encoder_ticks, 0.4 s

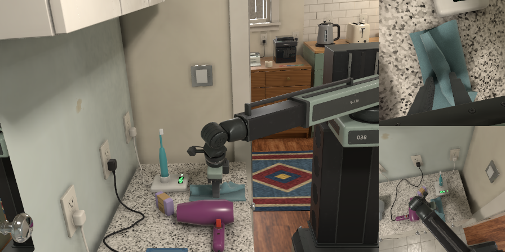R joints 56 214 -16 -99 34, 375 -619 28, -32 -3 -95, -95 3 32, 30. Torso joints 631. Camera 1523 -555 714, -93 -11 -36, -9 99 -8
2690,214,1861,925,2434,30,631

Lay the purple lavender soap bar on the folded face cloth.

2659,238,1782,863,2446,30,630
